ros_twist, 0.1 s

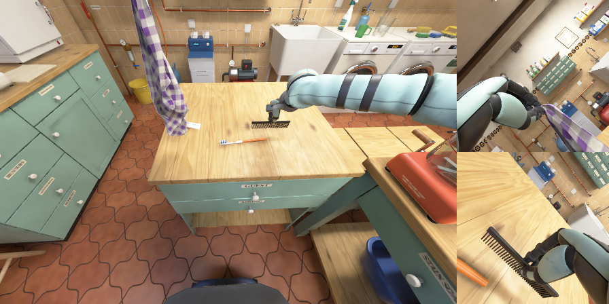R 671 -199 884, 0 0 -100, 100 3 0, 0, tips 13 31 104, 19 43 106, 2 43 106. L 584 140 1256, 71 -7 -70, -70 7 -71, 0, tips 12 -40 102, 19 -49 105, 4 -50 104. Base. Head -3 34. Camera 219 -5 1246, 65 -4 -76, -5 -100 1

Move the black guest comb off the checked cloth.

right_twist: {linear: {x: 0.027, y: -0.174, z: -0.007}, angular: {x: 0.00, y: 0.00, z: 0.00}}
right_gripper: {position: 0.001}
right_thumb: {thumb_x: 0.000, thumb_y: 0.000, thumb_z: 0.000}
right_index: {index_x: 0.000, index_y: 0.000, index_z: 0.000}
right_middle: {middle_x: 0.000, middle_y: 0.000, middle_z: 0.000}
left_twist: {linear: {x: 0.000, y: 0.000, z: 0.000}, angular: {x: 0.00, y: 0.00, z: 0.00}}
left_gripper: {position: 0.000}
left_thumb: {thumb_x: 0.000, thumb_y: 0.000, thumb_z: 0.000}
left_index: {index_x: 0.000, index_y: 0.000, index_z: 0.000}
left_middle: {middle_x: 0.000, middle_y: 0.000, middle_z: 0.000}
cmd_vel: {linear: {x: 0.000, y: 0.000}, angular: {z: 0.00}}
head: {pan: 0.00, tilt: 0.00}
